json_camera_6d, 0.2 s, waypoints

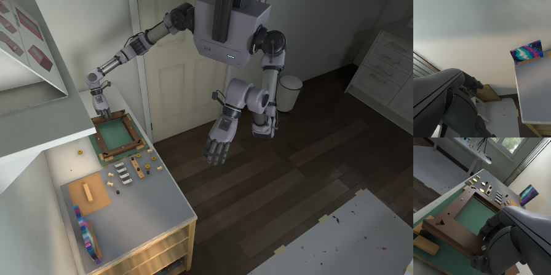R -578 -125 1507, -5 69 72, 49 64 -59, 26, tips 15 25 124, 22 66 125, 5 66 125, -12 42 56, -28 40 52. L 30 37 930, -8 67 73, 47 -62 62, 96, tips 15 12 123, 26 -105 124, 5 -106 125, -16 -106 122, -40 -102 103. Base. Camera 1142, 8 -67 -73
{"right": {"position": [-0.578, -0.125, 1.507], "rotation": [0.868, -0.323, 0.376, 0.493, 0.643, -0.586], "gripper": 0.026, "thumb": [0.015, 0.025, 0.124], "index": [0.022, 0.066, 0.125], "middle": [0.005, 0.066, 0.125], "ring": [-0.012, 0.042, 0.056], "little": [-0.028, 0.040, 0.052]}, "left": {"position": [0.030, 0.037, 0.930], "rotation": [-0.879, -0.393, 0.268, 0.470, -0.624, 0.624], "gripper": 0.096, "thumb": [0.015, 0.012, 0.123], "index": [0.026, -0.105, 0.124], "middle": [0.005, -0.106, 0.125], "ring": [-0.016, -0.106, 0.122], "little": [-0.040, -0.102, 0.103]}, "base": [0.000, 0.000, 0.000]}

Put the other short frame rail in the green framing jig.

{"right": {"position": [-0.579, -0.123, 1.513], "rotation": [0.854, -0.347, 0.388, 0.518, 0.640, -0.568], "gripper": 0.011, "thumb": [0.020, 0.062, 0.108], "index": [0.020, 0.045, 0.118], "middle": [0.005, 0.047, 0.117], "ring": [-0.011, 0.041, 0.057], "little": [-0.027, 0.039, 0.052]}, "left": {"position": [0.030, 0.037, 0.930], "rotation": [-0.879, -0.394, 0.268, 0.470, -0.625, 0.624], "gripper": 0.096, "thumb": [0.015, 0.012, 0.123], "index": [0.026, -0.105, 0.124], "middle": [0.005, -0.106, 0.125], "ring": [-0.016, -0.106, 0.122], "little": [-0.040, -0.102, 0.103]}, "base": [0.000, 0.000, 0.000]}
